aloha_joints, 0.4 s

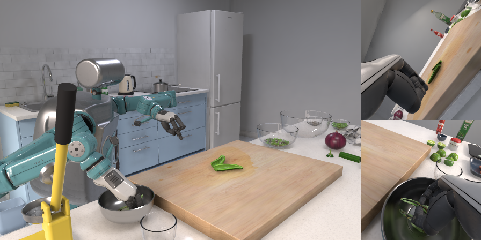R joints 131 125 -96 128 81 -76 57, 360 -498 24, 20 41 -89, 72 -68 -15, 0, tips 18 35 106, 19 54 108, 7 45 62. L joints 109 13 -85 125 29 -78 66, 481 -102 109, 55 -18 -82, -53 68 -51, 0, tips 21 -44 80, 18 -47 124, 6 -44 74. Torso joints 184. Camera 504 -1213 431, -2 97 -22, 100 2 -1
[1.910, 0.234, -1.475, 2.184, 0.512, -1.361, 1.144, 0.00, 0.021, -0.044, 0.080, 0.018, -0.047, 0.124, 0.006, -0.044, 0.074, 2.291, 2.178, -1.679, 2.232, 1.415, -1.326, 0.990, 0.00, 0.018, 0.035, 0.106, 0.019, 0.054, 0.108, 0.007, 0.045, 0.062, 0.184]

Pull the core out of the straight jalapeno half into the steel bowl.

[1.913, 0.234, -1.473, 2.186, 0.515, -1.364, 1.144, 0.00, 0.021, -0.045, 0.080, 0.017, -0.048, 0.125, 0.006, -0.044, 0.074, 2.301, 2.204, -1.732, 2.242, 1.382, -1.292, 0.980, 0.00, 0.019, 0.039, 0.103, 0.020, 0.048, 0.105, 0.007, 0.045, 0.062, 0.183]
